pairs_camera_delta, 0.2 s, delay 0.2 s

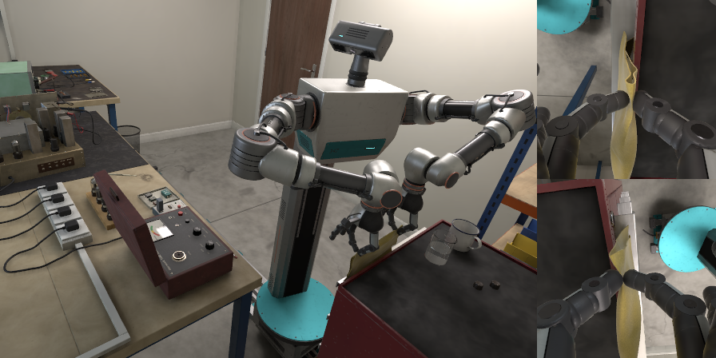R 256 199 1002, -12 86 49, -60 -45 66, 0, tips 0 -12 144, 23 77 145, 0 5 145, -23 78 145. L 408 157 1111, -12 86 49, 60 45 -66, 0, tips 0 12 144, 23 -78 145, 0 -5 145, -23 -77 145. Base. Camera 1682, 11 -87 -48

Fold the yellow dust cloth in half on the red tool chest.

R: position x=+31 y=+35 z=-28 rotation rx=+0.3 ry=-0.1 rz=+0.2 thumb thumb_x=+0 thumb_y=+7 thumb_z=-3 index index_x=+0 index_y=+0 index_z=+0 middle middle_x=+0 middle_y=-11 middle_z=-5 ring ring_x=+0 ring_y=+0 ring_z=+0 | L: position x=+32 y=+36 z=-29 rotation rx=+0.3 ry=-0.2 rz=+0.2 thumb thumb_x=+0 thumb_y=-7 thumb_z=-3 index index_x=+0 index_y=+0 index_z=+0 middle middle_x=+0 middle_y=+11 middle_z=-5 ring ring_x=+0 ring_y=-1 ring_z=+0 | base forward=+0 left=+0 turn_left=+0.0
